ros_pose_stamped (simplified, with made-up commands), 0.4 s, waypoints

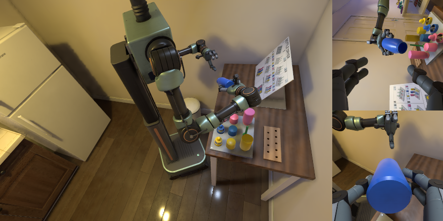R 385 -125 285, -3 90 -44, 100 2 -2, 48, tips 0 -32 145, 12 33 146, -12 33 146. L 401 66 299, 1 -100 0, 0 0 -100, 73, tips 0 46 146, 12 -44 147, -12 -44 147. Base. Camera 34 -750 994, -3 64 -77, 94 -24 -23
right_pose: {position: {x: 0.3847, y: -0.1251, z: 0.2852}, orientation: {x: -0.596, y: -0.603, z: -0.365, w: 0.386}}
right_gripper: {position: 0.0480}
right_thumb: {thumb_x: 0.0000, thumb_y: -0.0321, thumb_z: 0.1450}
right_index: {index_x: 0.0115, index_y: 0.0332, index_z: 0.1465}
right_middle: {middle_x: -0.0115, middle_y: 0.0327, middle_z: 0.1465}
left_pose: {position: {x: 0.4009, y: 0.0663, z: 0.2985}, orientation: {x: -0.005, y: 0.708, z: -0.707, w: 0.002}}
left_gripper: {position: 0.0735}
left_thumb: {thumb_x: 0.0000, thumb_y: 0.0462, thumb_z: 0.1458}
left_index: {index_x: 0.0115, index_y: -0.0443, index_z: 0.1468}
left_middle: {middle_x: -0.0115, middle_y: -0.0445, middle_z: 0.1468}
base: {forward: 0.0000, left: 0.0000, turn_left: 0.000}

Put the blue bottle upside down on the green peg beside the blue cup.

right_pose: {position: {x: 0.3797, y: -0.1627, z: 0.2757}, orientation: {x: -0.640, y: -0.641, z: -0.292, w: 0.307}}
right_gripper: {position: 0.0330}
right_thumb: {thumb_x: 0.0000, thumb_y: -0.0154, thumb_z: 0.1411}
right_index: {index_x: 0.0115, index_y: 0.0194, index_z: 0.1435}
right_middle: {middle_x: -0.0115, middle_y: 0.0198, middle_z: 0.1443}
left_pose: {position: {x: 0.4001, y: 0.0804, z: 0.2990}, orientation: {x: -0.004, y: 0.707, z: -0.707, w: 0.002}}
left_gripper: {position: 0.0742}
left_thumb: {thumb_x: 0.0000, thumb_y: 0.0464, thumb_z: 0.1458}
left_index: {index_x: 0.0115, index_y: -0.0447, index_z: 0.1468}
left_middle: {middle_x: -0.0115, middle_y: -0.0453, middle_z: 0.1467}
base: {forward: 0.0000, left: 0.0000, turn_left: 0.001}
